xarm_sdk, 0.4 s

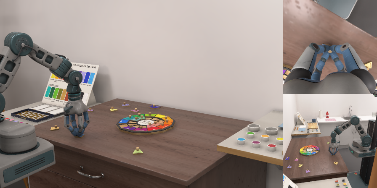R 420 47 875, 0 0 -100, 38 93 0, 9, tips 0 -13 157, 14 0 157, 0 15 157, -14 0 157. Base. Camera -853 -1314 1508, 77 59 -25, 60 -80 -5
arm.set_servo_cartesian([419.8, 46.9, 875.4, -179.9, 0.2, 157.7])
arm.set_gripper_position(48)
arm.move_thumb(0.0, -13.5, 157.4)
arm.move_index(13.9, 0.0, 157.4)
arm.move_middle(0.0, 14.5, 157.3)
arm.move_ring(-14.1, 0.0, 156.8)
base.move(0.0, 0.0, 0.0)

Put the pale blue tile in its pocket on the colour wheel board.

arm.set_servo_cartesian([430.5, 42.8, 905.0, -179.9, 0.2, 147.9])
arm.set_gripper_position(0)
arm.move_thumb(0.0, -4.0, 153.3)
arm.move_index(1.3, 0.0, 151.0)
arm.move_middle(0.0, 1.6, 151.3)
arm.move_ring(-1.6, 0.0, 150.5)
